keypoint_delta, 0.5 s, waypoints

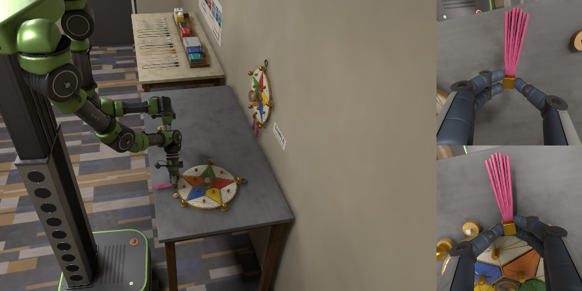R -167 1280 1234, -1 100 0, -15 0 99, 13, tips 0 -15 145, 12 15 147, -12 15 146. L -220 1203 1523, 0 100 1, 4 -1 100, 12, tips 0 14 145, 12 -15 147, -12 -15 146. Base. Camera 2110, 2 64 77, 100 -4 0

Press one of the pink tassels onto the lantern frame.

R500506501497501512501501487t500511495i500489495m500491496 L500500500499500488500500512t500486494i500512496m500512496 B500500500
